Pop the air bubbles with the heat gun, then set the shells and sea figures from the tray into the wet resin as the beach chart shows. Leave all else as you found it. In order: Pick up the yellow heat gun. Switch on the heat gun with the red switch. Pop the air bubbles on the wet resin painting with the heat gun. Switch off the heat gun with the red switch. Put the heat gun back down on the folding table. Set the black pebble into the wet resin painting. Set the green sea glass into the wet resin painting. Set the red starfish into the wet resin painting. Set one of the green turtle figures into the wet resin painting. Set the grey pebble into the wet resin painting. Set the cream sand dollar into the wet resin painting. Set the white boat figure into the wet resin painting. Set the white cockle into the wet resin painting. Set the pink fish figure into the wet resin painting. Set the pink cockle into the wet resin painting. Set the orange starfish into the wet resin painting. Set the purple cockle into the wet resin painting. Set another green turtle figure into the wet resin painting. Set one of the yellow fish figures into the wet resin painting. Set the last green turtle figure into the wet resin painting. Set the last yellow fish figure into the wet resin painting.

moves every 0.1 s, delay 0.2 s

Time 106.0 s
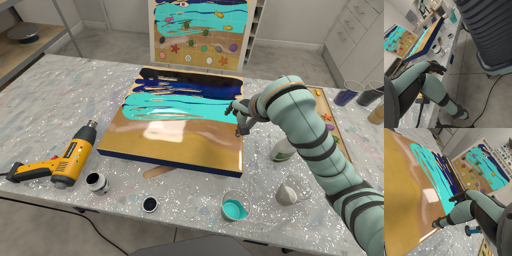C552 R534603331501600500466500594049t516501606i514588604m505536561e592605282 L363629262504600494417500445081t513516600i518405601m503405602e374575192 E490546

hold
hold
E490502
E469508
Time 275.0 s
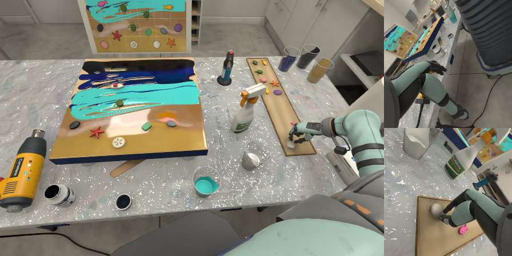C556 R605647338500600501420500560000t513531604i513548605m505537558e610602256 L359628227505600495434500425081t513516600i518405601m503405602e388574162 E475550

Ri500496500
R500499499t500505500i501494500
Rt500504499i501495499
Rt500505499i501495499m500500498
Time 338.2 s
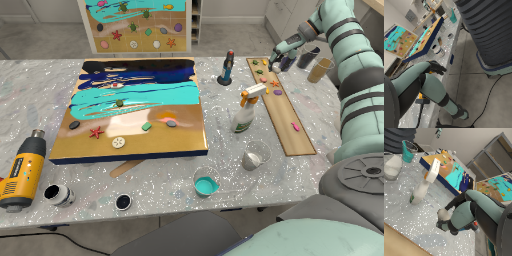C556 R577601383500600493400499493019t512516605i513559605m505537557e593564319 L359627227505600495434500425081t513516600i518405601m503405602e388574161 E475550

R452495509
R452497501t501504499
R452499493t501503499i500498500
R503498499500500500500t501504500i500498501m500500506
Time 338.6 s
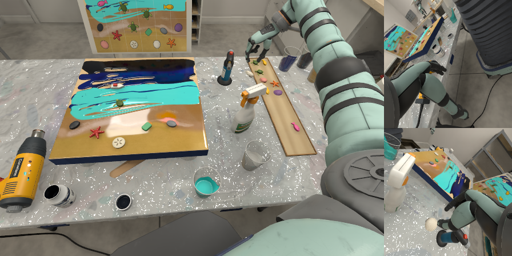C556 R554598390501600494400500494013t512520604i513555604m505537557e581565325 L359627227505600495434500425081t513516600i518405601m503405602e388574161 E475550

hold
Ri499497501m500500504
Rt500503500i500495500
Rt500503501i500494500
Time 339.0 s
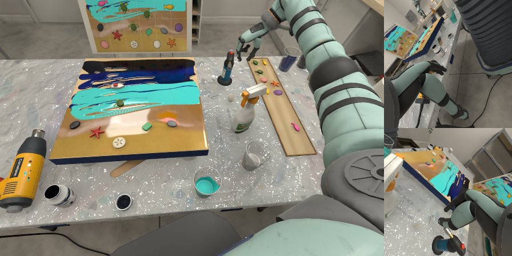C556 R552598390501600494400500494008t513524604i513554605m505536561e581564325 L359628227506600495434500425081t513516600i518405601m503405602e388574161 E475550

R500499499t500503501i501493500
Rt500504500i501494500
Rt500506500i501494499
Rt500506500
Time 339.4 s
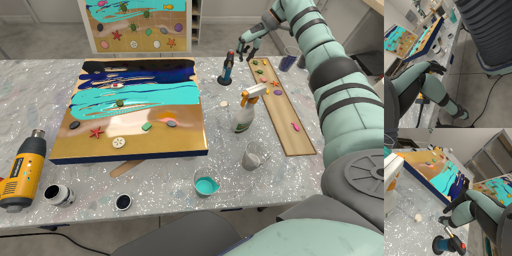C556 R552598390501600494400500494003t513527605i513548606m505536562e581565325 L359628227506600495434500425081t513516600i518405601m503405602e388574161 E475550

Rt500505500 B499499501
Rt500505500 B496491504
Rt500505498i500495499m500500499 B491478509
Rt501505498i501494498m500500498 B486466515
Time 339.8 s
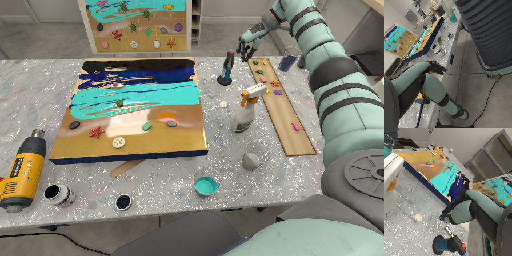C556 R552598389501600494400501494000t513533605i514543605m505536562e583565326 L360628227506600495434500425081t513516600i518405601m503405602e390574161 E475550

Rt500505498i501494498m500500497 B482456520
Ri501496499 B479450522
Rt500505499i500499500 B478449522
Rm500500501 B480453520
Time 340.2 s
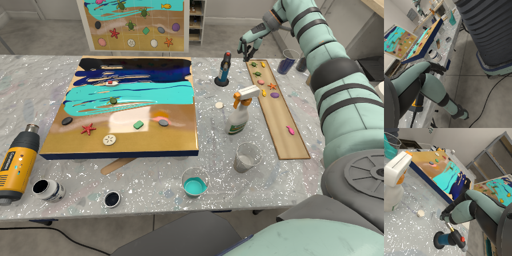C556 R553598390501600494400500494000t512532605i514541605m505536560e585565326 L360627227506600495434500425081t513516600i518405601m503405602e393574160 E475550

Rt501507498i501496499m500500501 B484462517
Rt501507498m500500499 B489474512
B495487506
Ri500495498
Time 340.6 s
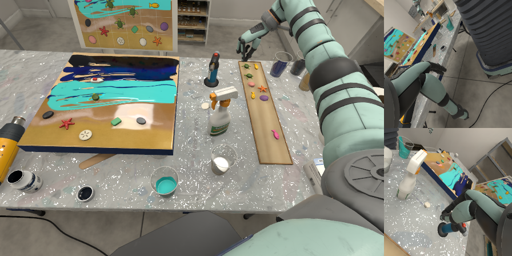C556 R551599390500600494400500494000t512534605i515542605m505536560e579565326 L358627227505600495434499425081t513516600i518405601m503405602e387574161 E475550

Rm500500499
hold
hold
Rm500500499
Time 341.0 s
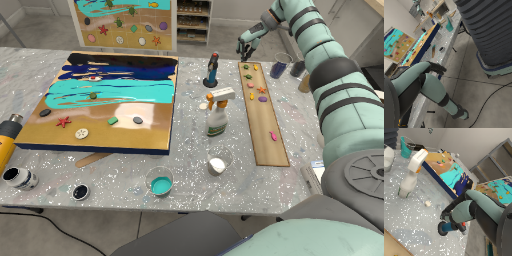C556 R552598390501600494400501494000t512534605i514542605m505536558e582564325 L359628227506600495434500425081t513516600i518405601m503405602e389574161 E475550

hold
hold
hold
hold
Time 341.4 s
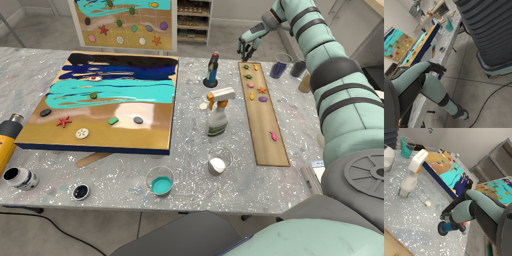C556 R552598390501600494400500494000t512534605i514543605m505536557e581565325 L359627227505600495434500425081t513516600i518405601m503405602e388574161 E475550

R498502498
R497506497t500501499i500501500m500500501
R494510496501499500500t500488501i499513502m500500503
R490513495502499501500t501478500i499523500m500500505
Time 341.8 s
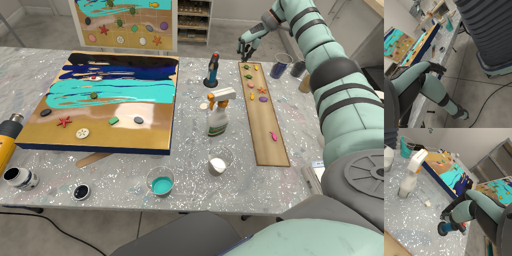C556 R551599389501600494400500494000t512534605i514543605m505536557e581566325 L359628227506600495434500425081t513516600i518405601m503405602e388574161 E475550

R487516494502499501500t501478500i499523500
R486519492502499500500
R485521492502499501500t500493499
R484522493502498501500i500502499
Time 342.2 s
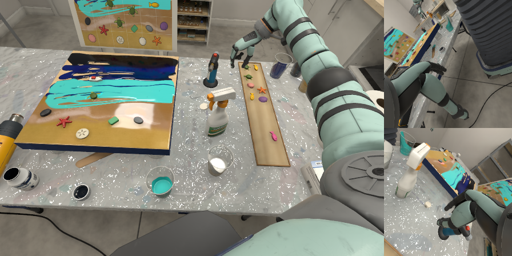C556 R546606387500600497400500493024t513514605i513565606m505536562e582572323 L359628227506600495434500425081t513516600i518405601m503405602e388574161 E475550

R485521493
R485521494502499501500
R486521494
R486521493
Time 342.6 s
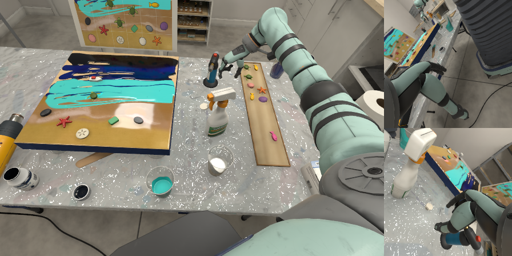C556 R539616385500600499400500490030t513510604i513568605m505536562e580579320 L359628227506600495434500425081t513516600i518405601m503405602e388574161 E475550

R486521493
R486521494
R486521494
R486521494
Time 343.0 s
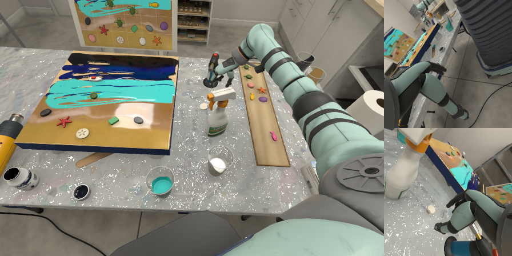C556 R532626382499600500401499490030t513510604i513569605m505536562e577585319 L359628227506600495434500425081t513516600i518405601m503405602e388574161 E475550

R486521495
R487521495
R489519496
R492516497
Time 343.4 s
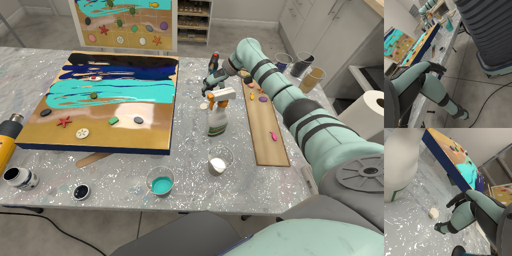C556 R526637380499600500401499490030t513510604i513569605m505536562e573590317 L359628227506600495434500425081t513516600i518405601m503405602e388574161 E475550

R495512498
R497508498
hold
hold
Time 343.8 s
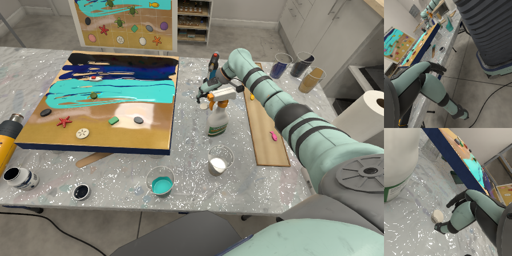C556 R522644379499600500401499490030t513510604i513569605m505536562e569592317 L359628227506600495434500425081t513516600i518405601m503405602e388574161 E475550

hold
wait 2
R502498499
hold
hold
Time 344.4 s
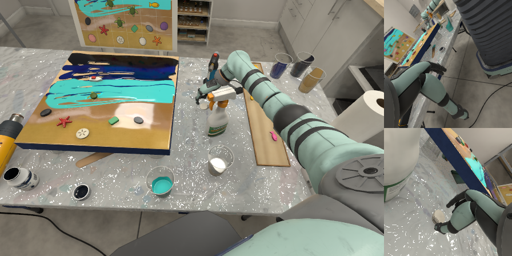C556 R522644379499600500400499490030t513510604i513569605m505536562e570592317 L359628227506600495434500425081t513516600i518405601m503405602e388574161 E475550

hold
R500500499500501500500
R500501499500502500500
R500502498500503500500
R500504498500503501500
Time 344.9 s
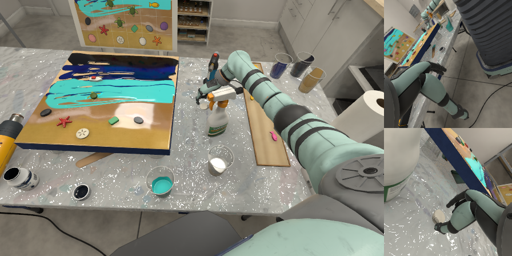C556 R522644379500600500400500491030t513510604i513569605m505536562e570592317 L359628227506600495434500425081t513516600i518405601m503405602e388574161 E475550

R500505498500503501500
R500505499500503500500
R500504499500502500500
R500504498
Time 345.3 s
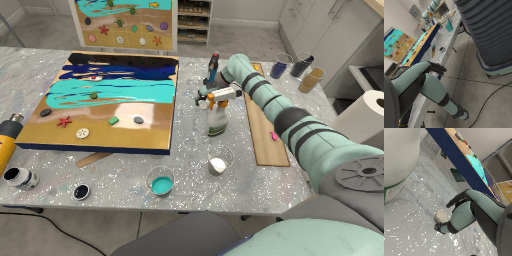C556 R522647379499600500400499496030t513510604i513569605m505536562e570594315 L359628227506600495434500425081t513516600i518405601m503405602e388574161 E475550

R501503499
hold
R501500499
hold
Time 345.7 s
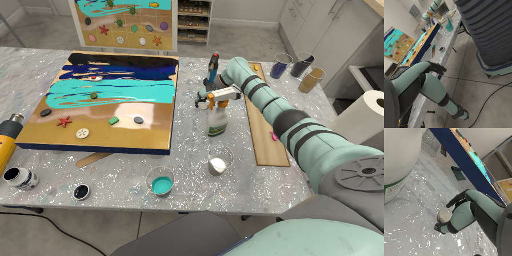C556 R522649378499600500400499497030t513510604i513569605m505536562e570594315 L359628227506600495434500425081t513516600i518405601m503405602e388574161 E475550

hold
hold
R501499502500502500500t500506500i500495500
R501499503500504500500
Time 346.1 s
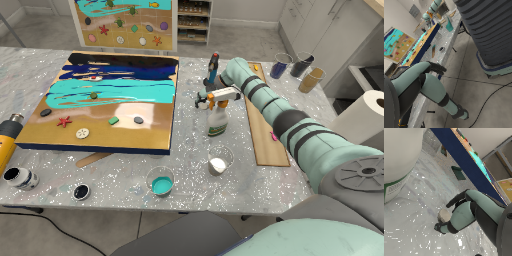C556 R522649378499600500400499497030t513510604i513569605m505536562e570595315 L359628227506600495434500425081t513516600i518405601m503405602e388574161 E475550

R501499502i500495500
Rt500504500i500495500
Rt500504500
Rt500502500i500498500
